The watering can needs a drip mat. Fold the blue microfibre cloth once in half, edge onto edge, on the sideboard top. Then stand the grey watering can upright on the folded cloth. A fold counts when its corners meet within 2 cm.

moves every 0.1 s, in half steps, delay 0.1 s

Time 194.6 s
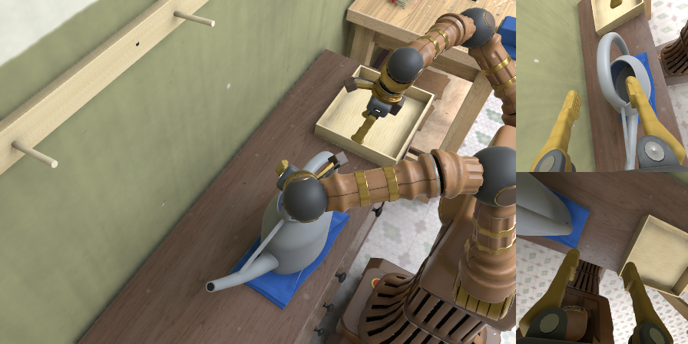C553 R571717447480598508543501590070e641675489 L528696393507572569582535455074e603648358

L466434433
L470446446
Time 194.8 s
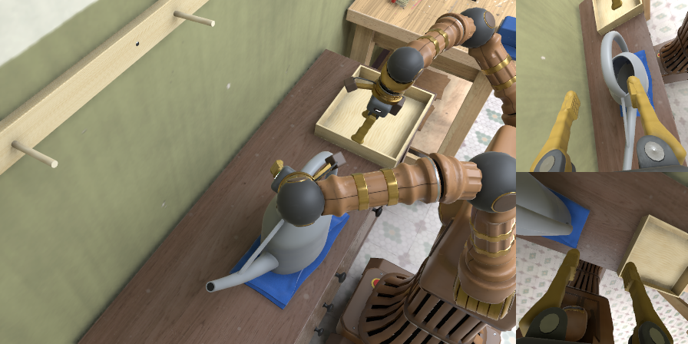C553 R571717447480598508543501590070e641675489 L525690387507572569582535455078e600648355

L478460459
L490476474
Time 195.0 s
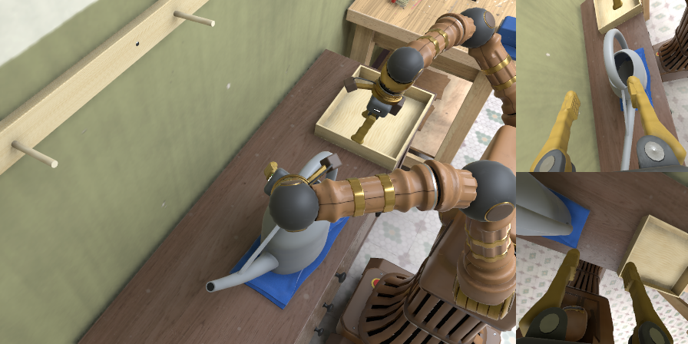C553 R571717447480598508543501590070e641675489 L522685382507572569582535455078e596649351

hold
hold
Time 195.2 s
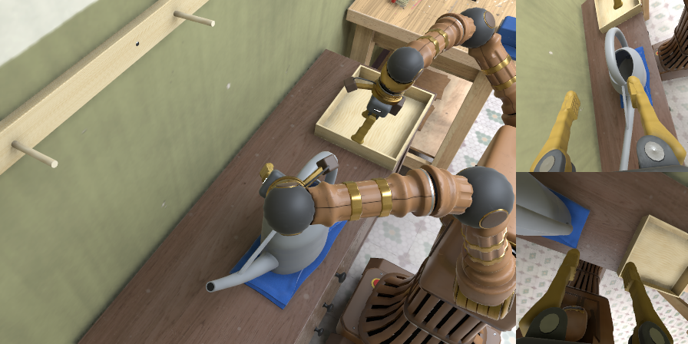C553 R571717447480598508543501590070e641675489 L520682379507572569582535455078e594650350

hold
hold
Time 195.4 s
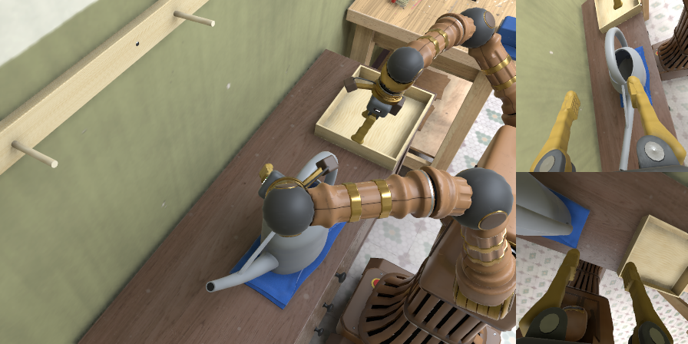C553 R571717447480598508543501590070e641675489 L520682379508572569582535455078e594650349

hold
hold
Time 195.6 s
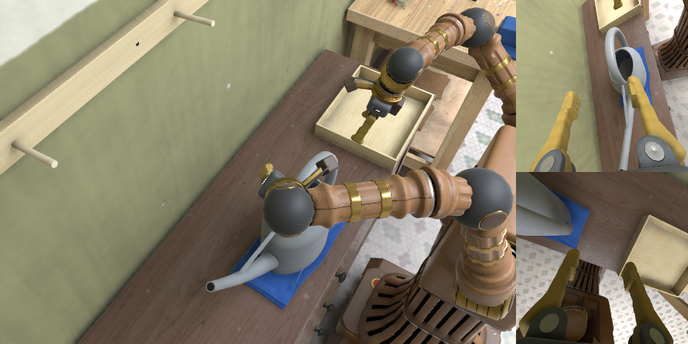C553 R571717447480598508543501590070e641675489 L520682379507572569582535455078e594650349

L502500499
hold
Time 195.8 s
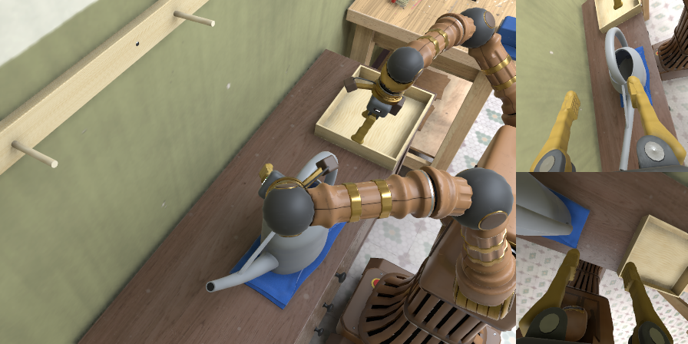C553 R571717447480598508543501590070e641675489 L520682379507572569582535455078e594650349

hold
hold
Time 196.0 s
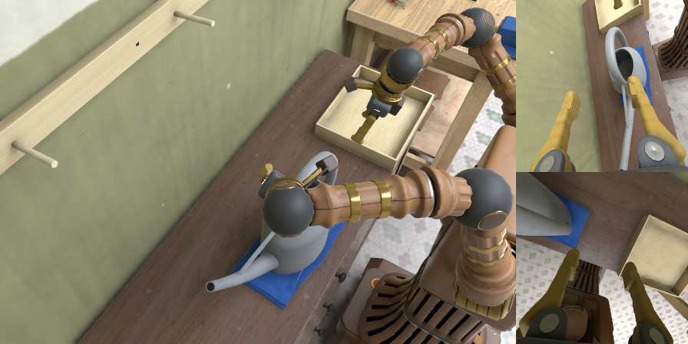C553 R571717447480598508543501590070e641675489 L520682379507572569582535455078e594650349

hold
hold
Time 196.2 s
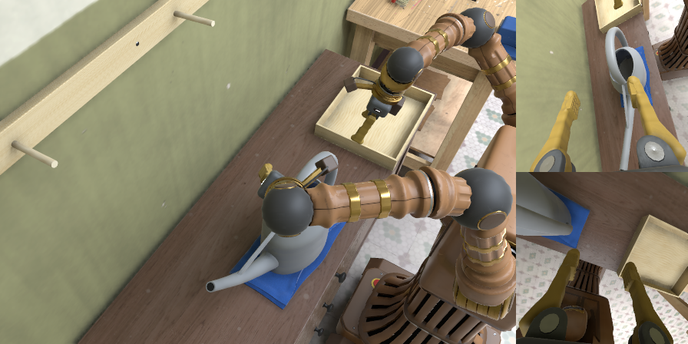C553 R571717447480598508543501590070e641675489 L520682379507572569582535455078e594650349

hold
hold
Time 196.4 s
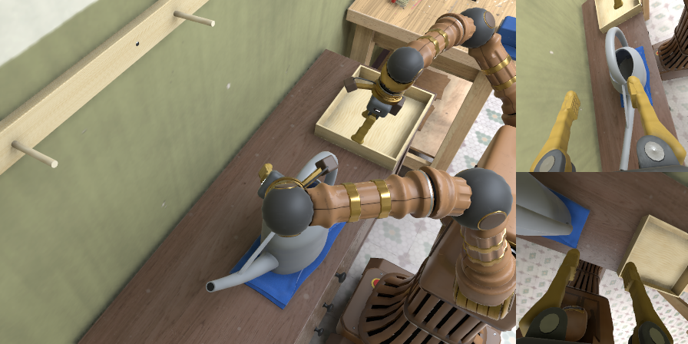C553 R571717447480598508543501590070e641675489 L520682379507572569582535455078e594650349

hold
hold
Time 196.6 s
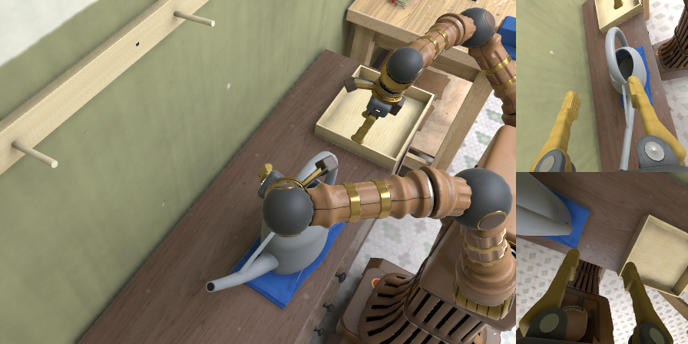C553 R571717447480598508543501590070e641675489 L520682379507572569582535455078e594650349

hold
hold
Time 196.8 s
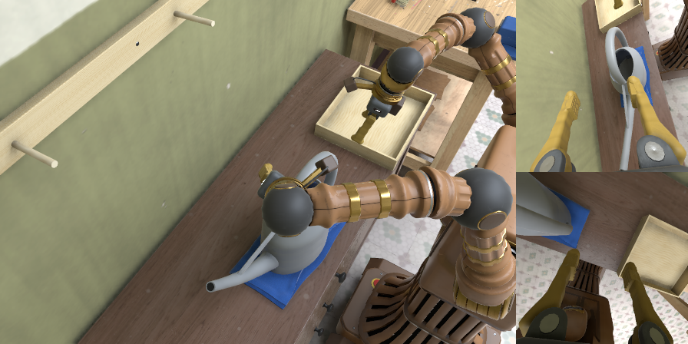C553 R571717447480598508543501590070e641675489 L520682379507572569582535455078e594650349

done
